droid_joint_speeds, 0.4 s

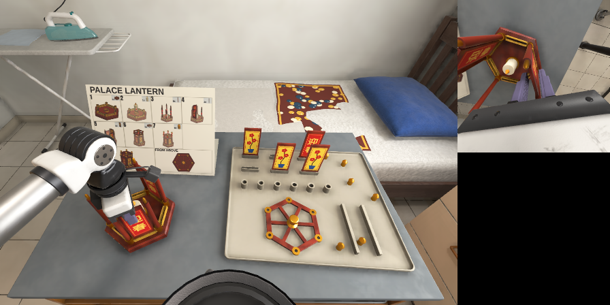R joints -107 95 86 131 83 91 39, 508 236 150, -1 0 -100, -90 -44 1, 22. Torso joints 634. Base. Head 0 47. Camera 250 0 646, 68 0 -73, 0 -100 0

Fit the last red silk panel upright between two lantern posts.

[0.00, 0.08, -0.16, -0.03, -0.17, 0.07, 0.00, 0.80, 0.000, 0.000, 0.000, 0.000, 0.00, 0.00]
